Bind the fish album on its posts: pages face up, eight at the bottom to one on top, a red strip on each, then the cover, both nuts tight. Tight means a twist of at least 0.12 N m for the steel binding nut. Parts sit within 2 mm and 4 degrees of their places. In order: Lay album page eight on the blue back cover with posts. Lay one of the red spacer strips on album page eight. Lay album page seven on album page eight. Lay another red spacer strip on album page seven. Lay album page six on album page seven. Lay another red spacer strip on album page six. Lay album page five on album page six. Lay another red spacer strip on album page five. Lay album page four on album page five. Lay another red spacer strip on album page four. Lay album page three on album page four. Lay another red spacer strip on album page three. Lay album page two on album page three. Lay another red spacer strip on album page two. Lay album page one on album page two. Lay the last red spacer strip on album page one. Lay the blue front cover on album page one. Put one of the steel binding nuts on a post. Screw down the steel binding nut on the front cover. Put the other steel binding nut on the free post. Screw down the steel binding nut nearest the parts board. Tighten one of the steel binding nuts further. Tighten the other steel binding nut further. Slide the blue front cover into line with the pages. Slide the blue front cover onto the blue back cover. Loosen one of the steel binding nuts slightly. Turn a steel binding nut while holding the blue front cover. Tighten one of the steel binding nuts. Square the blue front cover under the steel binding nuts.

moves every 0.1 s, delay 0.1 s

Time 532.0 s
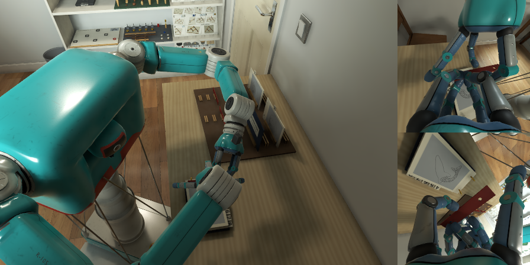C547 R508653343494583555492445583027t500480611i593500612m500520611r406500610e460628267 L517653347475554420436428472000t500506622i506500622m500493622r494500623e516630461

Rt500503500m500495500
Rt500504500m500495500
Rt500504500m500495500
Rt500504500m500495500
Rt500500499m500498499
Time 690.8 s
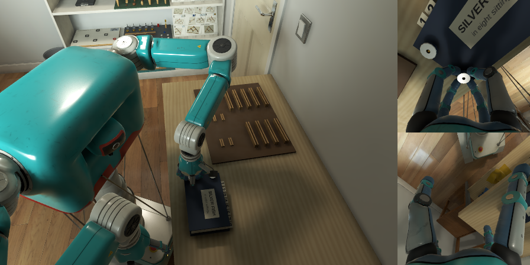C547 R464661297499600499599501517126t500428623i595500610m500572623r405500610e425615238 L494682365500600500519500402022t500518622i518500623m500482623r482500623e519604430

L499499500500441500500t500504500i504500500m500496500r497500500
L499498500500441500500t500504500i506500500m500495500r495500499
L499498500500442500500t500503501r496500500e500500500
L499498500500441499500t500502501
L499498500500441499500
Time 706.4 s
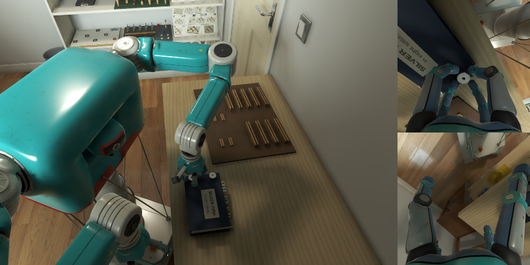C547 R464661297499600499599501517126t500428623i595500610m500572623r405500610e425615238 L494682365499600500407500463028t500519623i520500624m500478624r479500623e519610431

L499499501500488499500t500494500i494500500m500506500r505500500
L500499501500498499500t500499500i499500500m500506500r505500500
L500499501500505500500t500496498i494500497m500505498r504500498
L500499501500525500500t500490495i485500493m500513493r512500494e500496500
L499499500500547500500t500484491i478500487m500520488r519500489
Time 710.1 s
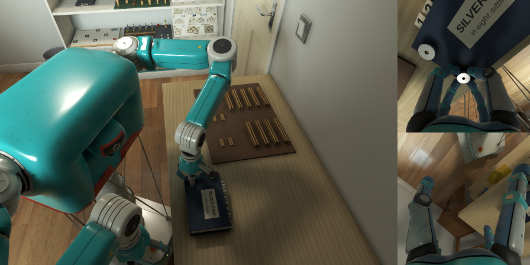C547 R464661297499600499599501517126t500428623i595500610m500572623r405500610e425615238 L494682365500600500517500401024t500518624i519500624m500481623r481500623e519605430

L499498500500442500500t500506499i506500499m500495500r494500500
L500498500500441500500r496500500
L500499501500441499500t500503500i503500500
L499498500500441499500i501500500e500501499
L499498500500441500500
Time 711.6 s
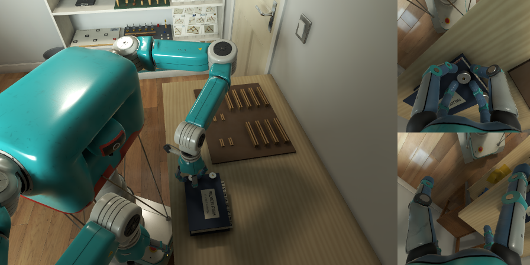C547 R464661297499600499599501517126t500428623i595500610m500572623r405500610e425615238 L494682365500600501462500592035t500524623i524500623m500476623r476500623e519608430

L500498500500441500500e500501500
L500498501500441500500
L500498501500441499500
L499498500500441499500t500495500i496500500m500504500r504500500
L499498500500441500500t500494500i495500500m500505500
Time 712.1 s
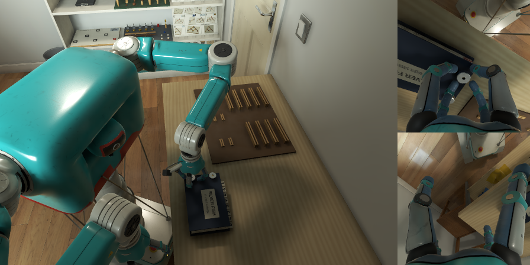C547 R464661298499600499599501517126t500428623i595500610m500572623r405500610e425615238 L494682366500600501400500505035t500524623i524500623m500476623r476500623e519609431

L499498500500445500500t500494500i495500500m500505500r505500500e500500500
L499499501500466499500t500494500i495500500m500505500r505500500
Lt500494500i495500500m500505500r505500500
L499498500500498500500t500499499i495500500m500506500r505500500
L500498500500504500500i500500499m500501500r503500500
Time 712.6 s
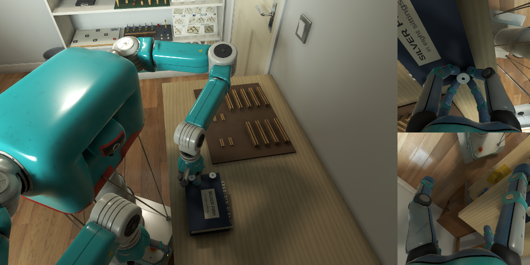C547 R464661297499600499599501517126t500428623i595500610m500572623r405500610e425615238 L494682365500600501417501445022t500517624i519500624m500482624r482500623e519610431

L500499500500525500500t500492496i491500495m500510495r508500496
L499499500500547500500t500485493i483500491m500517490r516500491
L499498500500557501500t500482491i478500488m500522487r521500487
L499498500500559501500e500496500
L499498500499559500500t500484492
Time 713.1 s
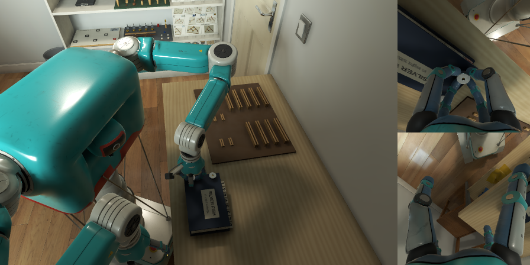C547 R464661297499600499599501517126t500428623i595500610m500572623r405500610e425615238 L494683365500600501401500511019t500515623i516500622m500483623r484500623e519610431

L499498500499559500500i480500490
L499498500500559500500e500497499
L499498500500559500500
L499498500500559500500
L499498500500559500500e499495497
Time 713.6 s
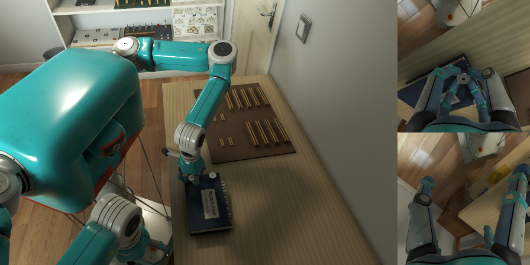C547 R464661297499600499599501517126t500428623i595500610m500572623r405500610e425615238 L494683366500600500467500594019t500515623i516500623m500483623r484500623e519608431

L499498500500559500500
L499498500500559500500
L499498500500559500500
L499498500500559500500e499496497
L499498500500559500500
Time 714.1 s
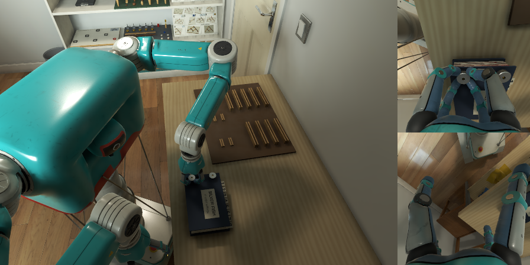C547 R464661297499600499599501517126t500428623i595500610m500572623r405500610e425615238 L494683365500600500571500571019t500516623i516500623m500483623r484500623e519607431

L498498500500559500500
L498498500500559500500
L499498500500560500500e500496500
L499498501500559500500
L499498501500559500500
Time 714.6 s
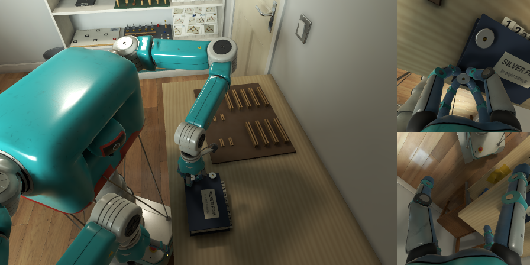C547 R464661297499600499599501517126t500428623i595500610m500572623r405500610e425615238 L494683365500600500594500466019t500515623i516500623m500483623r484500623e519605430

L499498501500559501500
L499498501500559501500e499497498
L499498501500559500500
L499498501500555500500
L499498501500534500500
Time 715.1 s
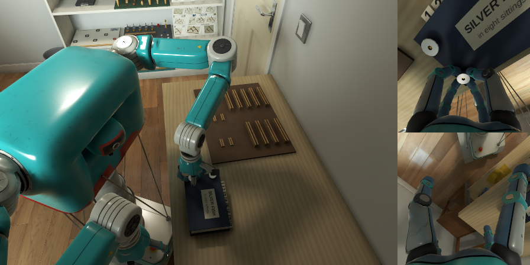C547 R464661297499600499599501517126t500428623i595500610m500572623r405500610e425615238 L494683365500600500511500401019t500516623i516500623m500483623r484500623e518604429

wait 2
L499498501500500500500
Lt500488494i485500492m500517491r516500492
Lt500496499i494500498m500506498r506500498
L500498500500496500500t500501500i501500500m500499500r499500500
L500498500500475500500t500502500i502500500m500498500r498500500
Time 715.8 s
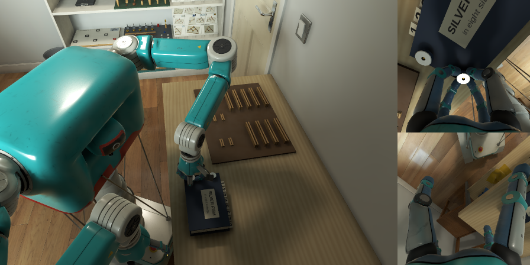C547 R464661297499600499599501517126t500428623i595500610m500572623r405500610e425615238 L494683365500600500492500400020t500516624i517500623m500483623r484500623e518605430

L499499501500453500500t500503499i503500499m500497499r497500499e500500500
L499499501500444500500t500504499i504500499m500496499r496500499
L499498500500442500500t500507500i506500500m500495500r494500500
L500498500500441500500t500507500i504500501
L500498500501441500500t500503500e500500499
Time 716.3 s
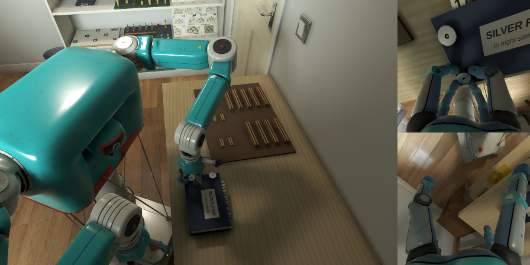C547 R464661297499600499599501517126t500428623i595500610m500572623r405500610e425615238 L494683365500600500567500425030t500522623i522500623m500478623r479500622e519605430

L499498500501442500500i501500500
L499498500500441500500t500499500
L499498500500441499500
L499498500500442499500e500499499
L499498500500442500500
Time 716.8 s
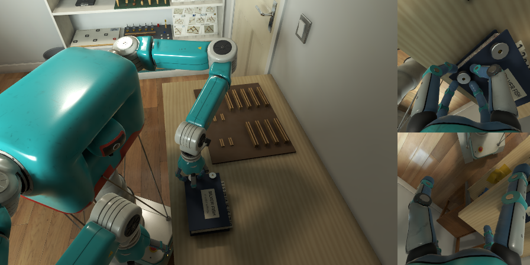C547 R464661298499600499599501517126t500428623i595500610m500572623r405500610e425615238 L494683366500600500596500528035t500524623i524500623m500476623r476500623e519606430

L499498500500441500500
L499498500500441500500
L499498500500441500500
L500498501501441500500e500500500
L500499501501441500500
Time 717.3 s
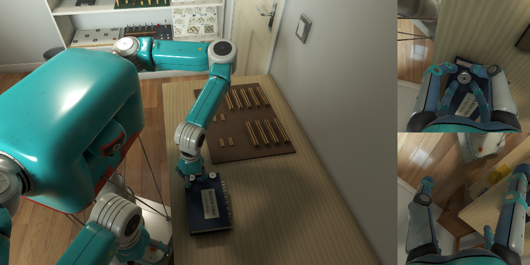C547 R464661297499600499599501517126t500428623i595500610m500572623r405500610e425615238 L494683365500600500517500599035t500524623i524500623m500476623r476500623e519608431

L499498500500442499500
L499498500500442499500
L499498500500441500500
L499499500500441500500e500502501
L500499501500441500500
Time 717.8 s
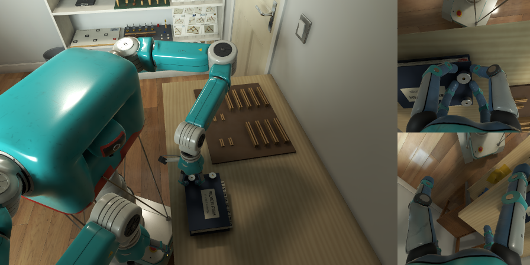C547 R464661297499600499599501517126t500428623i595500610m500572623r405500610e425615238 L494682365500600500419500558035t500524623i524500623m500476623r476500623e519609431

L500498501500442500500t500496500i496500500m500504500r504500500
L499498501500441500500t500495500i495500500m500505500
L499498500500445499500t500495500m500505500r505500500e500500499
L499498500500466499500t500495500i495500500m500505500r505500500
L499498500t500495500i495500500m500505500r505500500
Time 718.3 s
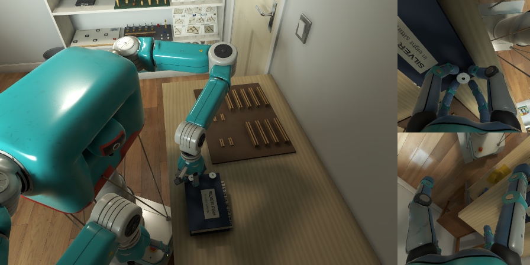C547 R464661298499600499599501517126t500428623i595500610m500572623r405500610e425615238 L494683366500600500411500454026t500520623i520500623m500480623r479500623e519610431

Lt500495500i495500500m500506500r505500500
L499499500500504500500t500500499i500500499m500501500r505500500
L499499500500525500500t500495497i494500497m500507496r505500497
L500499500500547501500t500490495i485500493m500515492r513500493
L500499500500557501500t500485492i478500488m500522487r520500488e500497500
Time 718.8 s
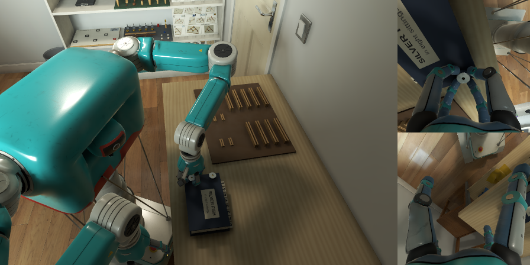C547 R464661298499600499599501517126t500428623i595500610m500572623r405500610e425615238 L494683366500600500409500459022t500517623i518500623m500482624r483500624e519610431

L499498500500559500500t500485492m500522487
L499498500500559500500m500522488
L499498500500559500500t500486493e500496499
L499498500499559500500
L499498500499559500500
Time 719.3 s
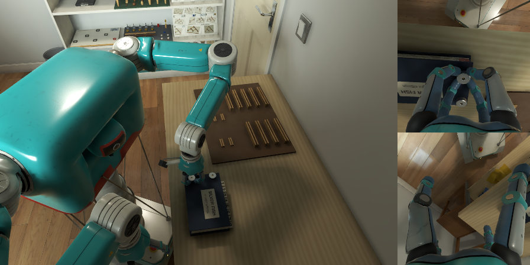C547 R464661298499600499599501517126t500428623i595500610m500572623r405500610e425615238 L494683366500600500423500564019t500516623i517500623m500484623r484500623e519608431

L499498500500559500500e500496500
L499498500500559500500
L499498500500559500500
L499498500500555500500
L499498500500534500500e499496497
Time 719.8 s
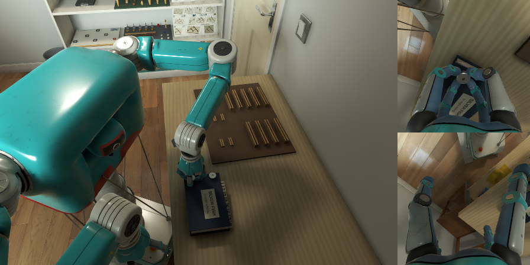C547 R464661297499600499599501517126t500428623i595500610m500572623r405500610e425615238 L494683365500600500524500597019t500516623i517500623m500484623r484500623e519607431

L499498500500512500500
hold
hold
L499498501500524500500
L499498501500549500500
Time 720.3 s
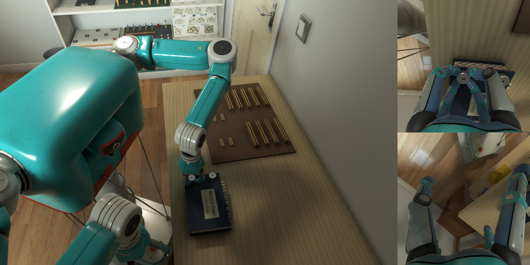C547 R464661297499600499599501517126t500428623i595500610m500572623r405500610e425615238 L494683365500600500552500585019t500516623i517500623m500484623r484500623e519606430

L499498500500558500500
L499498500500559500500
L499498501500559500500e500496500
L499498501500559500500
L499498501500559500500
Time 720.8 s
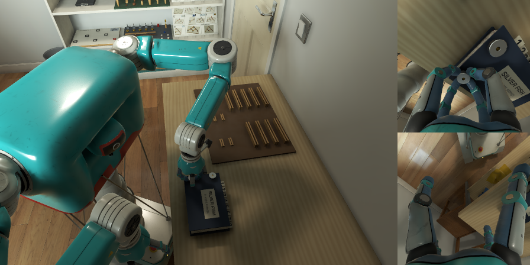C547 R464661297499600499599501517126t500428623i595500610m500572623r405500610e425615238 L494683365500600500600500498019t500516623i517500623m500484623r484500623e519606430

L499498501500559501500e500497500
L499498501500559501500
L499498501499559500500
L499498501499559500500e500496501
L499498501500555500500
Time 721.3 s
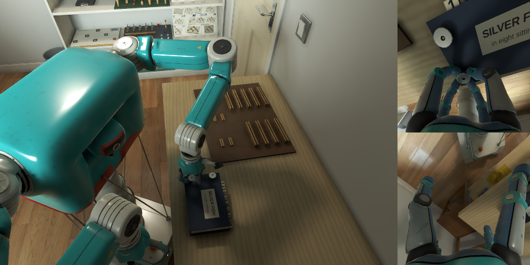C547 R464661297499600499599501517126t500428623i595500610m500572623r405500610e425615238 L494683365500600500542500409019t500516623i517500623m500484623r484500623e519605430

L499498500500534500500
L500498500500512500500
hold
hold
hold
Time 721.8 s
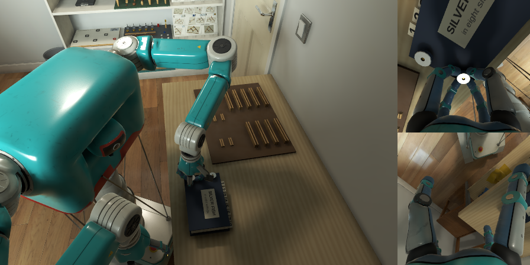C547 R464661297499600499599501517126t500428623i595500610m500572623r405500610e425615238 L494683365500600500490500400019t500516623i517500623m500484623r484500623e518604429

hold
Li480500489r520500488
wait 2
Lt500493497i489500496m500511495r511500495
L500497500t500499500i499500500m500501500r500500501
Lt500502500i501500500m500499500r499500500
Lt500503500i502500500m500498500r498500500
Lt500504499i504500499m500497499r497500499
Lt500505499i506500499m500494499r495500499
Lt500504500i505500500r495500500
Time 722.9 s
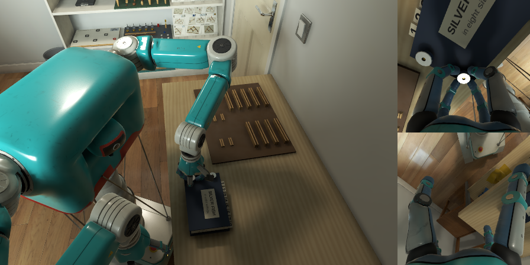C547 R464661297499600499599501517126t500428623i595500610m500572623r405500610e425615238 L494683365500600500490500400025t500519623i519500623m500481623r481500623e518604430

Lm500496500
hold
Lt500501500
L499499501500487500500
L499499501500463500500
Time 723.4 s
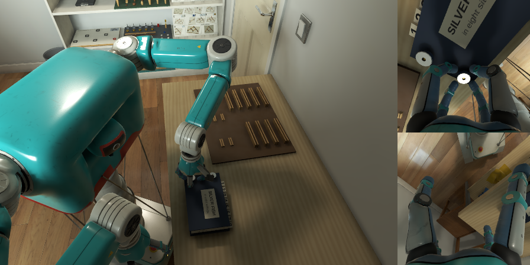C547 R464661297499600499599501517126t500428623i595500610m500572623r405500610e425615238 L494683365500600500493500400034t500524623i524500623m500476623r476500623e518604430

L499498500500447500500
L499498500500442500500
L500498501500441500500e500499501
L499498501500441500500
L499498500501441500500
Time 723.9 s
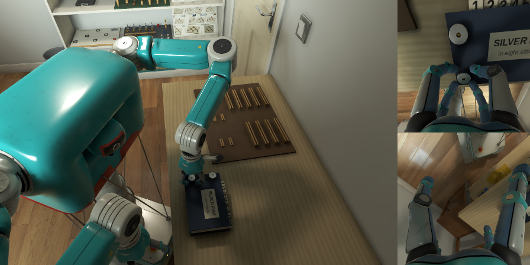C547 R464661297499600499599501517126t500428623i595500610m500572623r405500610e425615238 L494683366500600499581500441035t500524623i524500623m500476623r476500623e519605430

L499499500501441500500
L499498500500441499500
L499498500500441499500e500499499
L499498500500441500500
L500498500500441500500
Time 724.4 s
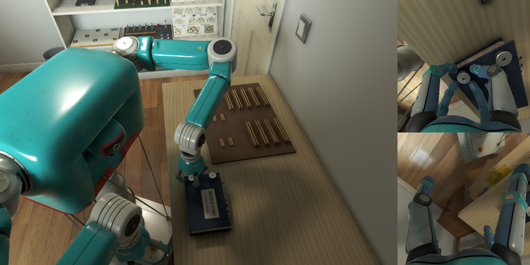C547 R464661298499600499599501517126t500428623i595500610m500572623r405500610e425615238 L494683366500600500588500548035t500524623i524500623m500476623r476500623e519606430

L500498501500441500500
L499498501500441500500e500501501
L499498500500441500500
L499499500500441500500
L499499500500441500500e500502499
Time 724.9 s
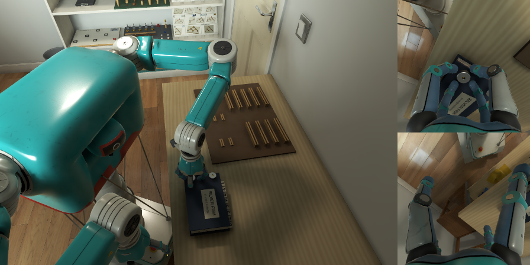C547 R464661297499600499599501517126t500428623i595500610m500572623r405500610e425615238 L494682365500600500495500600035t500524623i524500623m500476623r476500623e519607431

L499498500500441500500
L500498500500441500500
L500498501500441500500
L499498501500442500500
L499498500500441500500e500500500
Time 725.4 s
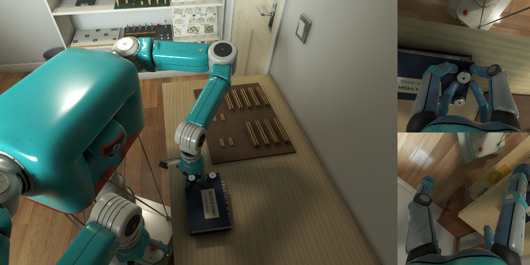C547 R464661298499600499599501517126t500428623i595500610m500572623r405500610e425615238 L494683366500600500408500538035t500524623i524500623m500476623r476500623e519609431

L499498500500441500500t500496500i496500500m500504500r505500500
L499498500500441500500
L499499501500455500500t500496500i495500500m500504500r505500500
L499499500500478500500t500496500i495500500m500504500r505500500
L499498500t500496500i495500500m500504500r505500500
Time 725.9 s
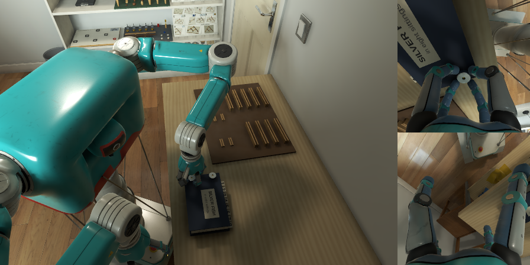C547 R464661297499600499599501517126t500428623i595500610m500572623r405500610e425615238 L494683366500600500416500446027t500520623i520500623m500480623r481500623e519610432

Lt500496500i495500500m500504500r506500500
L500498500500514500500t500501500i500500499m500505500r501500499
L500499500500537500500t500496498i493500496m500506497r508500496e500497500
L500499500500553500500t500486493i480500489m500518490r521500488
L499498500500559500500t500482490i474500485m500523485r527500484
